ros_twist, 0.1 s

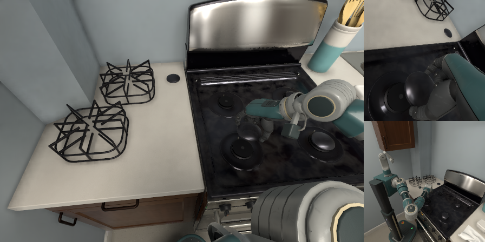R 277 -384 105, 0 0 -100, 97 25 0, 48, tips 15 4 124, 15 89 125, 6 45 63, -10 43 56, -22 42 51. Base. Head -31 52. Camera 114 -44 556, 53 -31 -79, -51 -86 0

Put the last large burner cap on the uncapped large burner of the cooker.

twist: {linear: {x: -0.011, y: 0.005, z: -0.048}, angular: {x: 0.00, y: 0.00, z: 0.00}}
gripper: {position: 0.033}
thumb: {thumb_x: 0.000, thumb_y: 0.000, thumb_z: 0.000}
index: {index_x: 0.000, index_y: 0.000, index_z: 0.000}
middle: {middle_x: 0.000, middle_y: 0.000, middle_z: 0.000}
ring: {ring_x: 0.000, ring_y: 0.000, ring_z: 0.000}
little: {little_x: 0.000, little_y: 0.000, little_z: 0.000}
cmd_vel: {linear: {x: 0.000, y: 0.000}, angular: {z: 0.00}}
head: {pan: 0.00, tilt: 0.00}
